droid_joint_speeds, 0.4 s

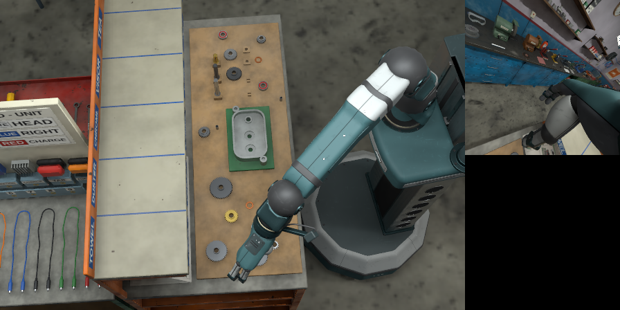R joints -34 20 88 35 0, 560 359 474, 0 0 -100, 83 56 0, 77, tips 15 0 124, 24 90 125, 6 94 125. Torso joints 830. Camera 603 628 1827, -3 -37 -93, -98 19 -4

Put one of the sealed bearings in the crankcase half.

[0.10, 0.00, 0.60, -0.60, 0.01, 0.35, 0.000, 0.006, -0.001, 0.000, -0.010, 0.001, 0.002, -0.013, 0.000, 0.000]
